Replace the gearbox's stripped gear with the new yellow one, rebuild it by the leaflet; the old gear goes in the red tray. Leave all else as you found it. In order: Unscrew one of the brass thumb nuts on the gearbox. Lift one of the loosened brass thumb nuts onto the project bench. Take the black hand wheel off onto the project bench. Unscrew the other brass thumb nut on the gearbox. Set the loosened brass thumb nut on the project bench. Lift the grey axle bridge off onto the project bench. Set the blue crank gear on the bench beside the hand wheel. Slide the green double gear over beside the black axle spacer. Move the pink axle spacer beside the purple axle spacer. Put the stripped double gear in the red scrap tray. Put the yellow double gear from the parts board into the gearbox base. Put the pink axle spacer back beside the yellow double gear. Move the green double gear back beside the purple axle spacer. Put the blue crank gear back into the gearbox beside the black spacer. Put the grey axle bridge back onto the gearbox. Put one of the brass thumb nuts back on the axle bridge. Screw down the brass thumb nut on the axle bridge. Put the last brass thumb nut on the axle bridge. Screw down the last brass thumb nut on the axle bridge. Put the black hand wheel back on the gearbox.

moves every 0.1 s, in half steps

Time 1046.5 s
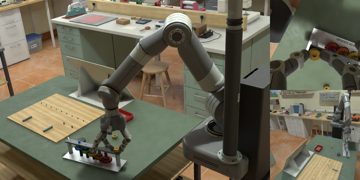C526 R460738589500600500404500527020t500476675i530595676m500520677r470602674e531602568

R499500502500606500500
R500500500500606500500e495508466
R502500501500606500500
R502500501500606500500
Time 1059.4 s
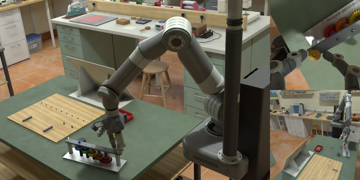C526 R460738589500600501446499584034t500470676i530625657m500528678r470624657e530604561

R500498500498400499500e503494527
R500498500498400499500
R499500497500400500500
R500500500500400500500
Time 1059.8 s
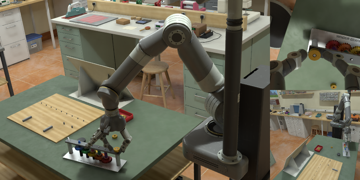C526 R460738588500600500402500521034t500470676i530625657m500528678r470625657e531603567

R500500500500398500500
R500500500500398500500
R501500498500400500500
R501498498500400500500e503498516
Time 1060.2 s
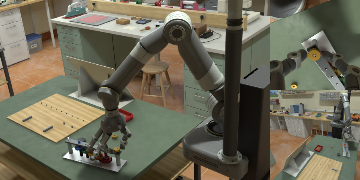C526 R460738588500600500416500445034t500470676i530625657m500528678r470625657e531602573

R502498501500400500500
R503500499500400500500
R502500501500400500500
R500500500501400498500
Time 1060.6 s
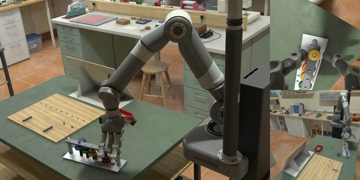C526 R461738588500600500479500402034t500470676i530625657m500528678r470625657e532601577

R500500500501400498500
R500500500500398500500
R502500501498398499500e503498516
R502500501500400500500
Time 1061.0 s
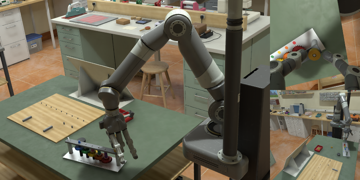C526 R461738588500600500555500416034t500470676i530625657m500528678r470625657e533601582

R500500500500400500500
R501500503500406500500
R501500503500442500500
hold
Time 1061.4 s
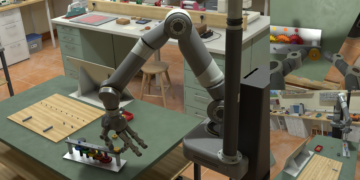C526 R461738589500600500591500458034t500470676i530625657m500528678r470625657e533601585

hold
hold
Rt500504500m500496500
R500498500500500500500
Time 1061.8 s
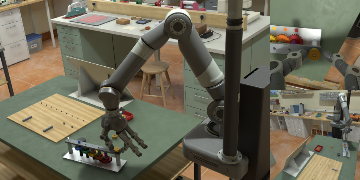C526 R461738589500600500590500457031t500472676i530625657m500526678r470625657e533601585

Rt500504500m500496500
Rt500504500m500496500
Rt500499500m500496500
Rt500499500m500496500
Rt500501500m500501500
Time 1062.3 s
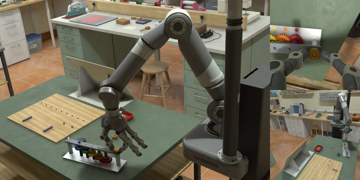C526 R461738588500600500590500457025t500473676i530625657m500522678r470625657e533601585

R500500500500508500500t500506498i500499501m500493497r500498502
R500500500500544500500t500512496i500495504m500485494r500495505
R500500500500582500500t500515495i500491507m500479492r500493506
R499500497500598500500i500492506r500492506
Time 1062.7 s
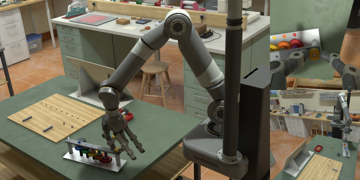C526 R461738589500600500572500430021t500476675i530619662m500520677r470621661e533601584

R499500497500600500500i500492506r500492506e498500476
R500500500500602500500i500492505r500492506
R500498500500602500500i500492505r500492505
R498500499500602500500i500492505r500492505
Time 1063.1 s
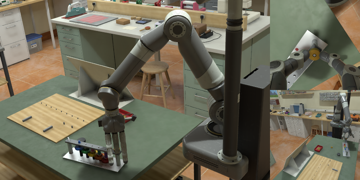C526 R461738588500600500501500400020t500476675i530609668m500519677r470610668e532601579

R498500499500600500500i500492505r500492505
R500500500500600500500i500492505r500492505e496500475
R499500502500602500500i500491504r500492504
R499500502500602500500
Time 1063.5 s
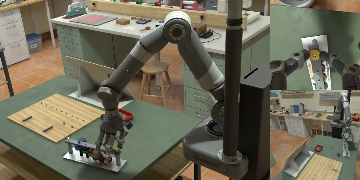C526 R460738588500600500430500429020t500476675i530600674m500519677r470600674e531602574

R499500502500600500500i500495502r500496502
R499500502500600500500r500496502
R500500500500600500500
R500500500500602500500e498504470
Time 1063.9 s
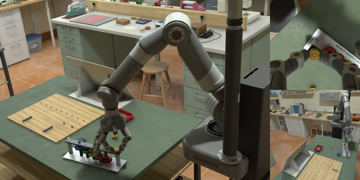C526 R460738589500600500400500499020t500476675i530595676m500519677r470595676e531602570

R501500503500602500500
R502500501502600501500
R502500501500600500500
R502500501500602500500
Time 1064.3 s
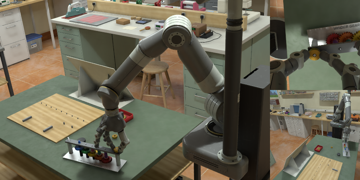C526 R460738589500600500428500570020t500476675i530595676m500520677r470595677e530603564

R502500501500602500500
R502500501500600500500e492510461
R502500501500600500500
R502500501500600500500
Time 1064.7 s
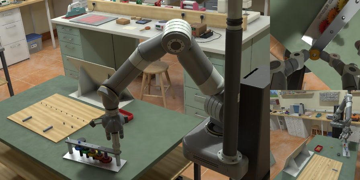C526 R460738589500600500499500600020t500476675i530595676m500520677r470595677e529605556

R502500501500602500500
R503500499501602498500
R503500499501600498500
R503500499500600500500
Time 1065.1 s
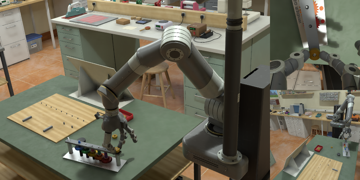C526 R461738589500600500570500571020t500476675i530595676m500520677r470595677e527609547

R503500499500602500500e490530444
R501500498500602500500
R501500498501600498500
R501500498500600500500
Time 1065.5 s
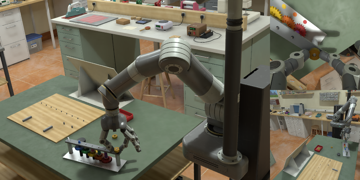C526 R461738589500600499600500501020t500476675i530595676m500519677r470595677e524616535

R501502498500600500500
R501500498500600500500
R501500498501594498500
R501502498501558498500
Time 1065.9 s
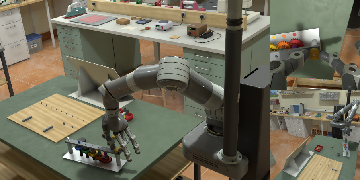C526 R461738588500600500573500431020t500476675i530595676m500519677r470595677e521627523

R500502500500518500500
R500500500
hold
hold
